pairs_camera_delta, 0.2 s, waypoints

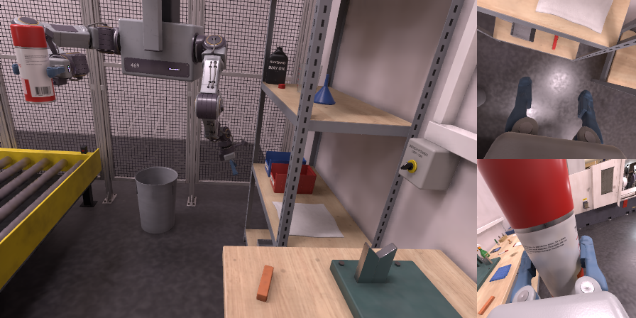R -497 -216 699, -5 39 -92, -100 -9 1, 69. L -19 45 1329, 30 87 40, 7 40 -92, 72. Base. Camera 1468, 8 -92 -39

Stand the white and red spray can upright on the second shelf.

R: position x=+0 y=-1 z=+0 grip=-6 | L: position x=+0 y=+0 z=+0 | base forward=-2 left=+0 turn_left=+0.8
